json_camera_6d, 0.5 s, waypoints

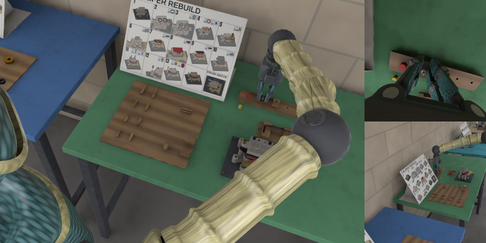R 301 -104 1298, -6 62 78, 94 29 -16, 17. Base. Camera 971, 7 -62 -78
{"arm": {"position": [0.301, -0.104, 1.298], "rotation": [0.329, -0.726, 0.604, 0.942, 0.295, -0.159], "gripper": 0.017}, "base": [0.000, 0.000, 0.000]}

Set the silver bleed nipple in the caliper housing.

{"arm": {"position": [0.300, -0.101, 1.300], "rotation": [0.329, -0.725, 0.605, 0.942, 0.297, -0.156], "gripper": 0.001}, "base": [0.000, 0.000, 0.000]}
